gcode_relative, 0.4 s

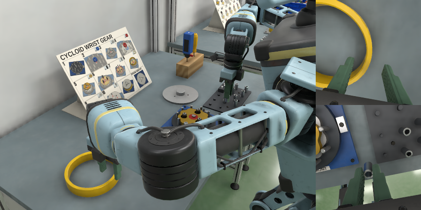R 310 -115 109, 0 0 -100, 0 -100 0, 15. L 458 431 67, 0 0 -100, -100 0 0, 47. Base. Camera 12 855 688, 46 -70 -54, -84 -54 0

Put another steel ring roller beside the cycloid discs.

T1 G91 G1 X14.9 Y71.5 Z3.5 A0.0 B0.0 C0.0 S0.0
